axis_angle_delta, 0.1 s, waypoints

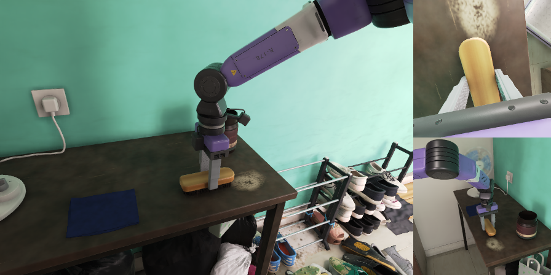R 685 -375 32, 0 0 -100, -71 70 0, 48. Camera 496 119 443, 33 -81 -48, -92 -40 4

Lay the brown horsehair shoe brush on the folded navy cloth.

position: 0.0 -0.1 0.6; rotation: 0.86 0.36 0.37 0.2; gripper: 4.0
